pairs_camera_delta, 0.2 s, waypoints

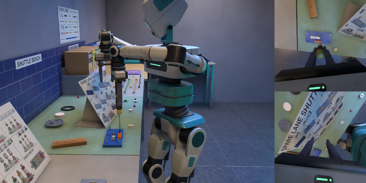R -181 -67 1571, 1 97 24, 96 -7 27, 54. L -92 56 1324, 1 97 24, -24 -24 94, 29. Base. Camera 565, -1 -97 -24

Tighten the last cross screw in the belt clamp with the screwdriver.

R: position x=+0 y=+0 z=+0 | L: position x=+0 y=-1 z=-1 rotation rx=-0.1 ry=-25.3 rz=-6.4 grip=-29 | base forward=+0 left=+0 turn_left=+0.0
